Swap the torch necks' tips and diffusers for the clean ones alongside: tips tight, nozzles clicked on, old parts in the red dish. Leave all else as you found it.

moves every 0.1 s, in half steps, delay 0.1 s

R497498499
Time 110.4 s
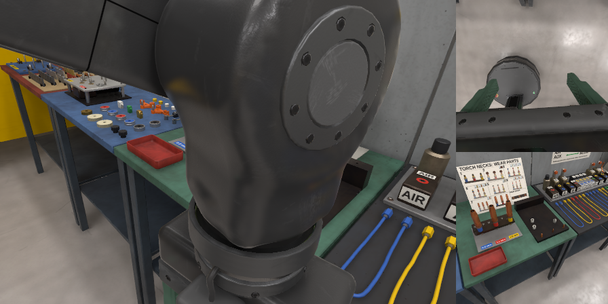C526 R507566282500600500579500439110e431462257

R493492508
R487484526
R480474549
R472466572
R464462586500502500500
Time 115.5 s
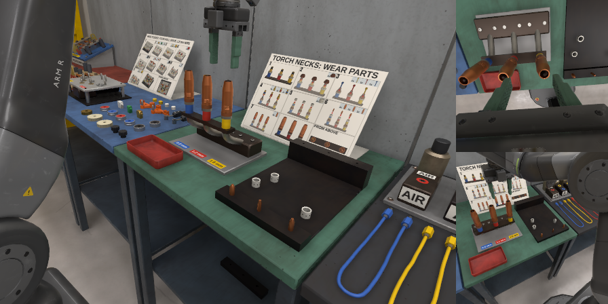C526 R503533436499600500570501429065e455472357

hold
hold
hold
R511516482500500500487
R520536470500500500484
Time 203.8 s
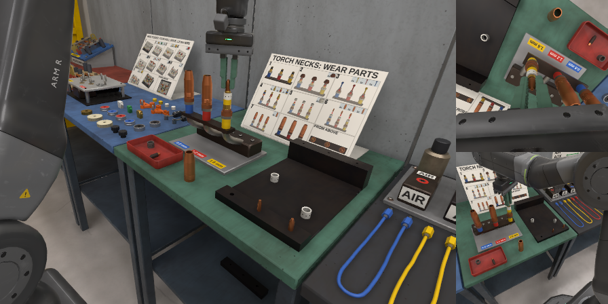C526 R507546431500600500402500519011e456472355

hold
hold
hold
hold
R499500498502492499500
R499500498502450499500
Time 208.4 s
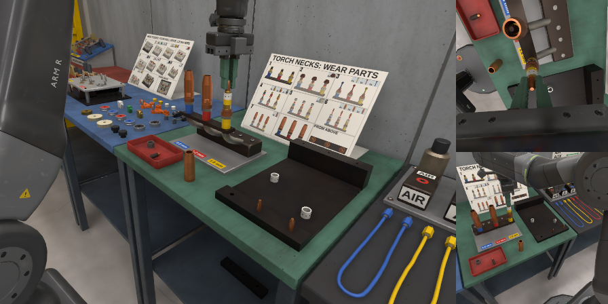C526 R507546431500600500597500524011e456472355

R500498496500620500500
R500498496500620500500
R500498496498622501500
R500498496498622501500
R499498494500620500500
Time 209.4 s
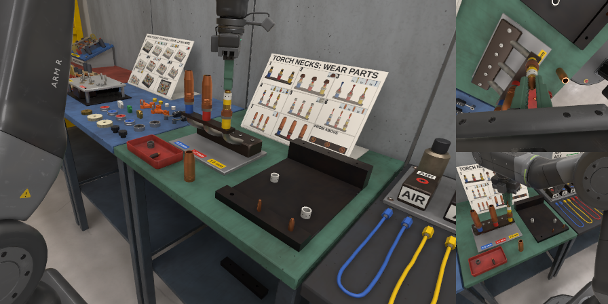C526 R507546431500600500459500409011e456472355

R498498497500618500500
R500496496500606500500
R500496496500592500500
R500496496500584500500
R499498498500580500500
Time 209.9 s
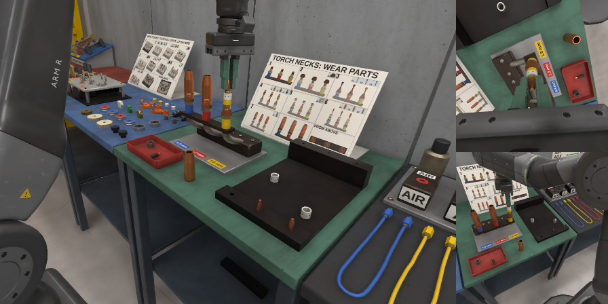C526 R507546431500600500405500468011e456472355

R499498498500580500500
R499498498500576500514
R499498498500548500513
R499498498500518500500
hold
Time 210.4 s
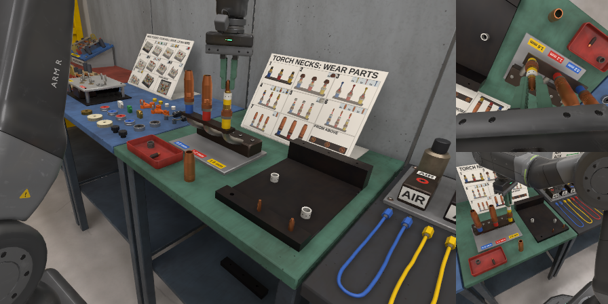C526 R507546431500600500402500518025e456472355

hold
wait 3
R501476497
R498456497502498499505
R491452489502486499500
R482464481500466500506
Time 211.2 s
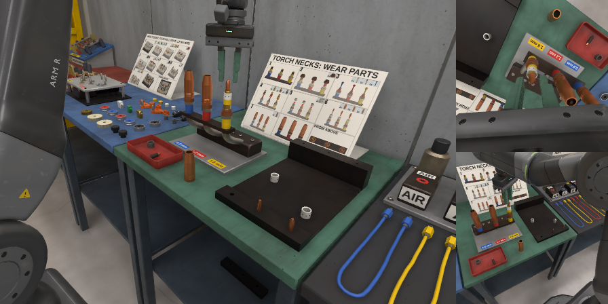C526 R507540430500600500401500514026e455471353

R473480469500434500500
R465498460500408500505
R459516454500394500500
R459532457500390500504
R462548459498390501500
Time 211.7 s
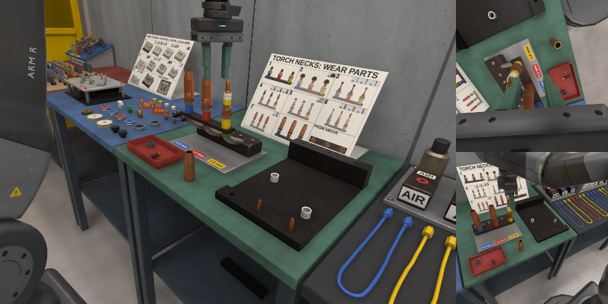C526 R496542420500600500429501430039e449465343

R466560462498390501504
R469568467500390500500
R471568470500390500504
R474566476500390500500
R478562478500390500500
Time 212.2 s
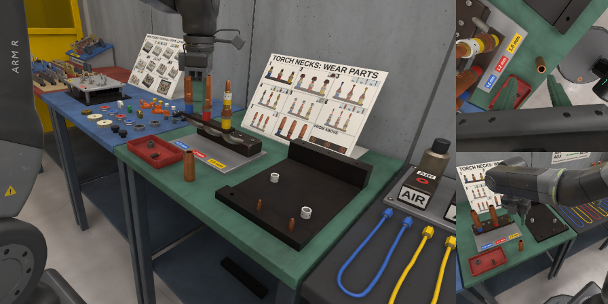C526 R489559413500600500513500401047e446463339

R478560478500396500500
R479560480500408500500
R484556484500442500500
R490548487500478500504
R496528493
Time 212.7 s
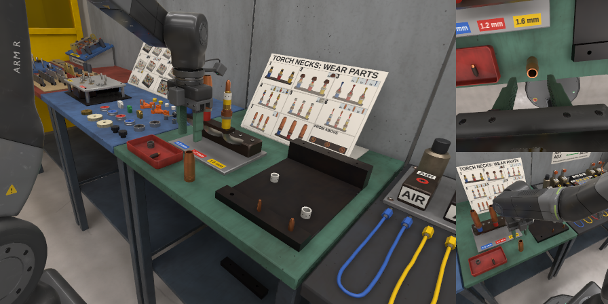C526 R484575409500600500571500429047e446464342

R498510497
hold
R501498497500502500504
R501498497500500500497
hold
R499498498
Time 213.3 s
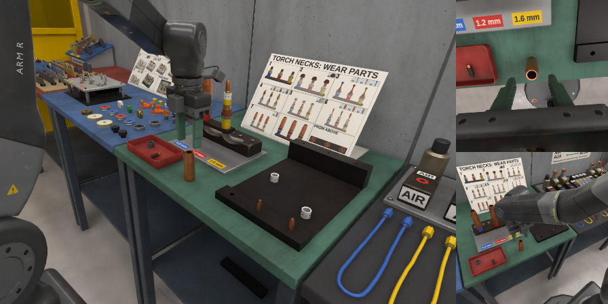C526 R484576408500600500571500429048e446464342

hold
hold
R500524500
R500548500
R500564500
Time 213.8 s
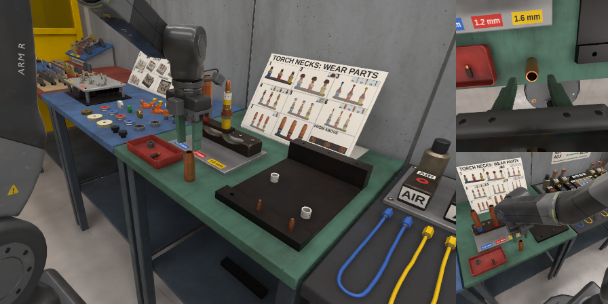C526 R484581409500600500571500429048e447466345

R499564498
R500560496
R501550497
R501528497
R499508498
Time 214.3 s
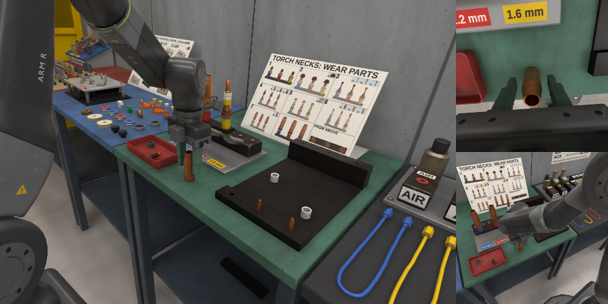C526 R484595409500600500571500429048e450470354

hold
R499498498501500502460
R499498498501500502460
R501498497500500500460
hold
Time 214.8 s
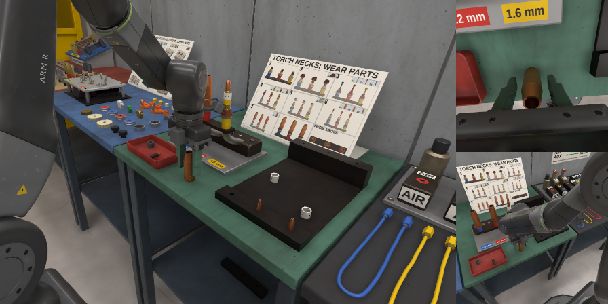C526 R484595408500600500571500429029e450470354

R499498498500500500471
hold
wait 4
R499474498
R501448502
R508422509
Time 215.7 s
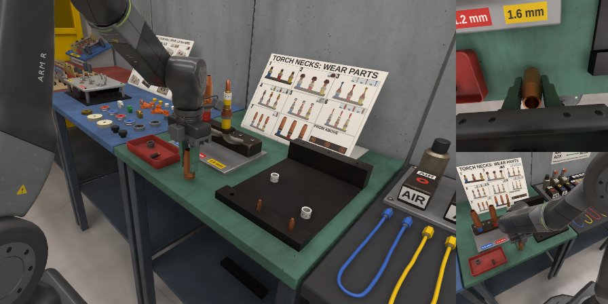C526 R484588409500600500571500429029e449468351

R516406516
R521398520
R522398522
R522398522
R521396520
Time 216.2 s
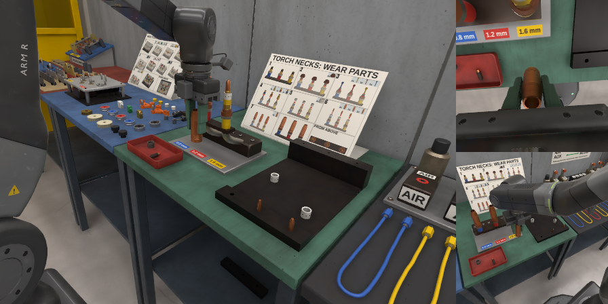C526 R490563414500600500571500429029e448465342

R523396519
R526396522
R532398528
R538404533
R545422541
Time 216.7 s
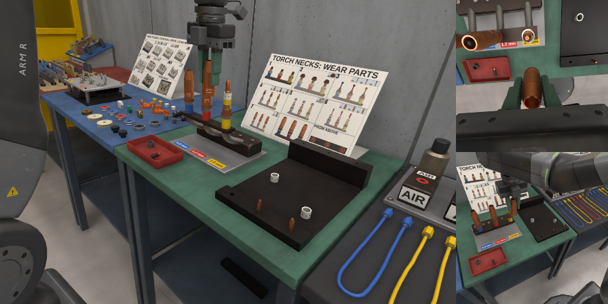C526 R498536422500600500571500429029e450465343

R549446548
R541480543
R532508530
R515512514
hold
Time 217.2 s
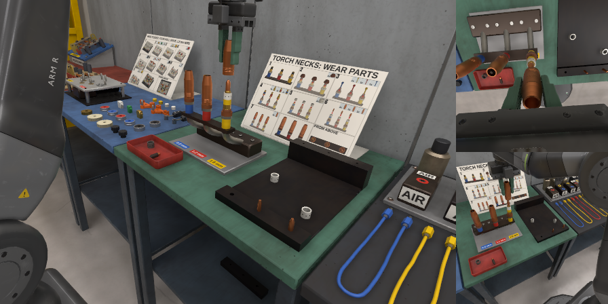C526 R507531431499600500571500429029e456471354

hold
hold
R499518498
R500536500
R499538498
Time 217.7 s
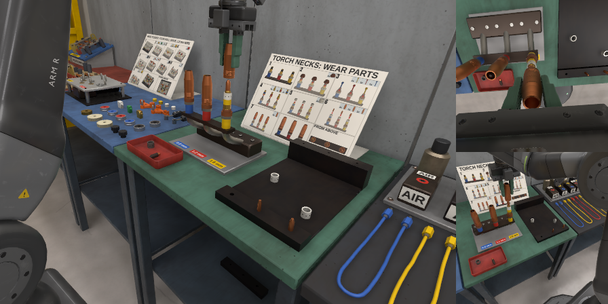C526 R507535431500600500571500429029e456471354

R498528497
R498518497
R499514498
R499514498
R499514498
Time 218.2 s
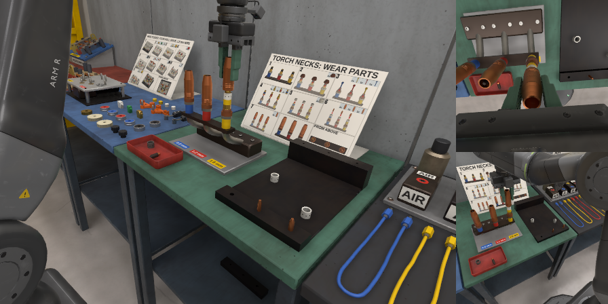C526 R507541431500600500571500429029e456471355

R499514498
R499512498
R498512497
R498514497
R499514498
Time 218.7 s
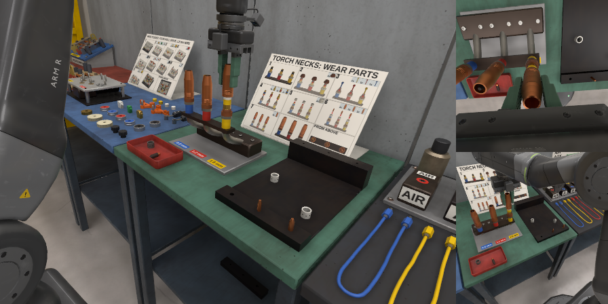C526 R507545431500600500571500429029e456472355

R500514500
R501520497
R501528497
R501528497
R499524498
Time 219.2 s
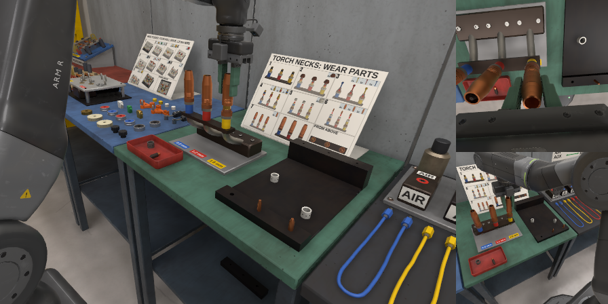C526 R507552431499600500571500429029e457472356

R499520498
R499516498
R501508497
R501506497
hold
hold
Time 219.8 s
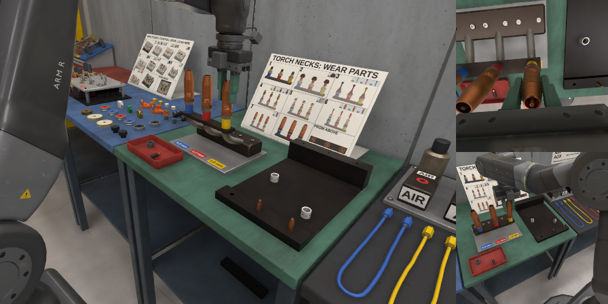C526 R507555431500600500571500429029e457473357

R501502497
R501498497
R501496497
hold
hold
R501498497500500500518
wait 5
R499484498
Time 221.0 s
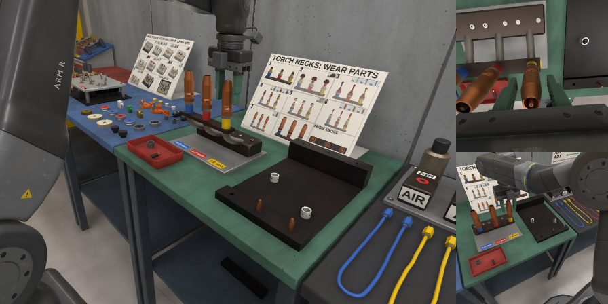C526 R507555431500600500571500429047e457473357

R501460497
R501438497
R500428496
R490430506
R470438524
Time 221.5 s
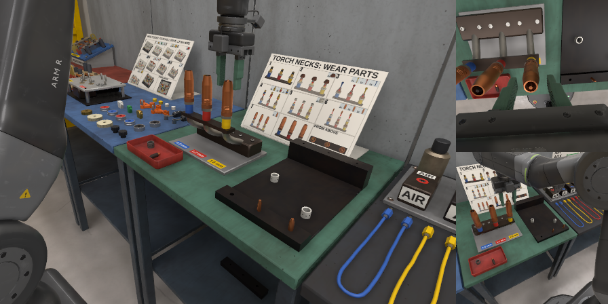C526 R507540432500600500571500429047e456471355

R447462545
R433492560
R440522556
R463544536
R485556514
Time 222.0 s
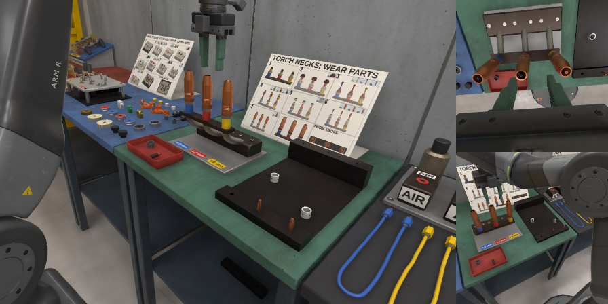C526 R493540445500600499571500429047e452475362

R494560501
R499556498
R502552499
R502538499
R499518498
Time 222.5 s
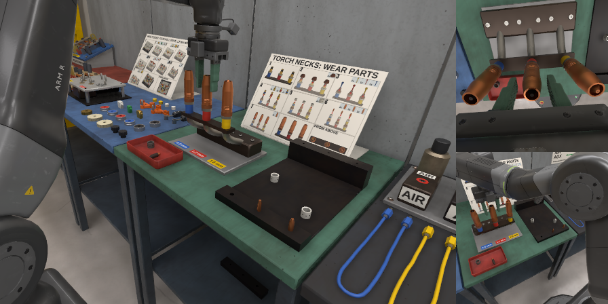C526 R493554445499600500571500429047e452476365

hold
hold
R501496497502500499460
R502498499500500500460
R501498497500500500460
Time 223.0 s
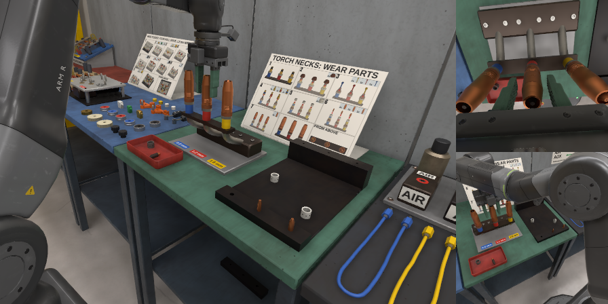C526 R493555446500600500571500429047e452476365

hold
hold
R499498498500500500472
hold
hold
hold
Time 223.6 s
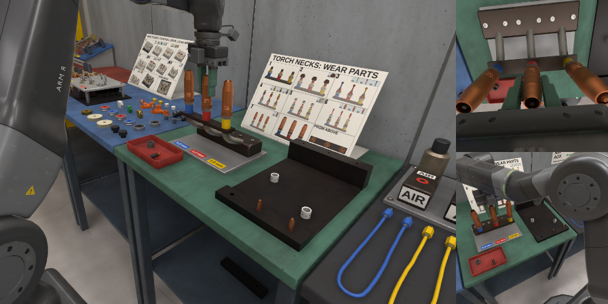C526 R493555446500600500571500429029e452476365

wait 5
R501496497
hold
hold
hold
hold
R498472497
R498444497
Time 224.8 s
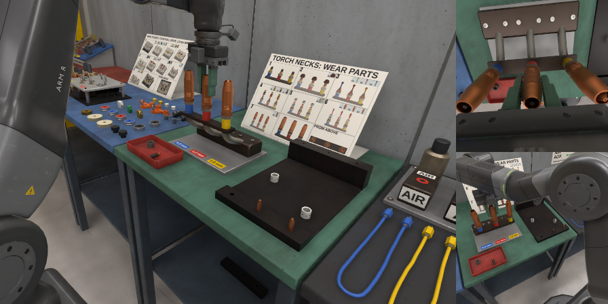C526 R493554446500600500571500429029e452476364

R501426497
R502424496
R502426496
R499434491
R491454473
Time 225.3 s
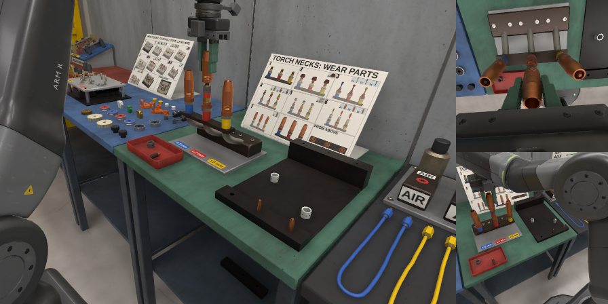C526 R493536445500600500571500429029e451475362

R481480451
R474522436
R473562434
R477590441
R481602451
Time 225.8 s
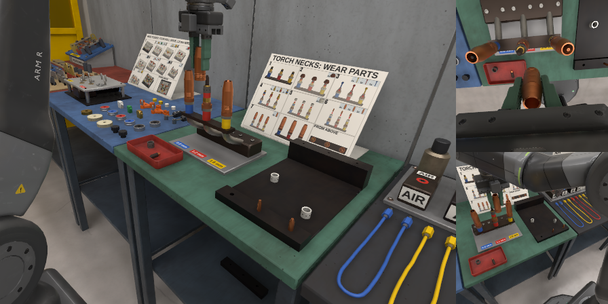C526 R487543431500600500571500429029e447467349

R485608458
R487608461
R486606464
R484604465
R485602462
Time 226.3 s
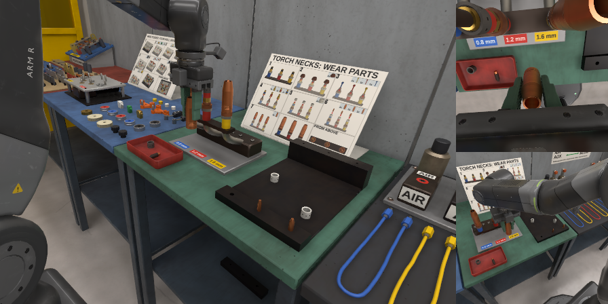C526 R483570422500600500571500429029e447468350

R487596461
R493578472
R496560486
R498542497
R499528498
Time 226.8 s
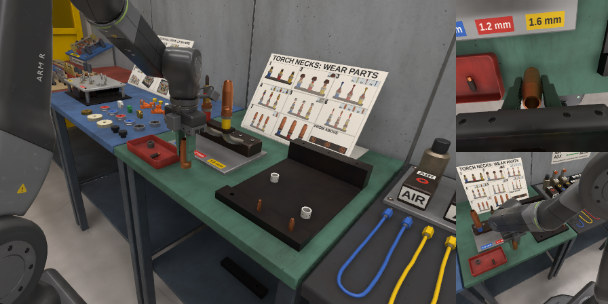C526 R481593416500600500571500429029e448471356

R499514498
hold
R499498498
hold
R499498498500500500518
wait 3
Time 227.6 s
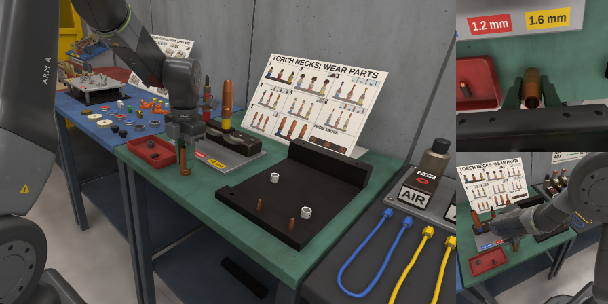C526 R481595416500600500571500429029e449472358

hold
hold
R501494497
R499472498
R499444498
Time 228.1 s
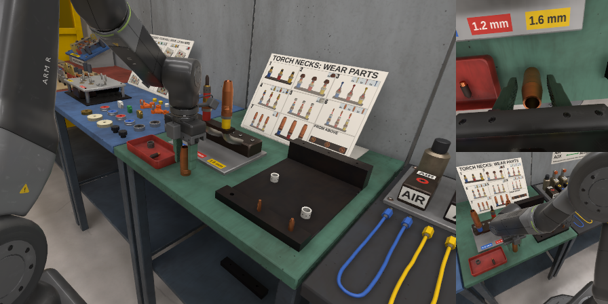C526 R481594416500600500571500429047e448471356

R499422498
R502410499500506500493
R506408510500534500500
R509410520500566500488
R512414528500592500500
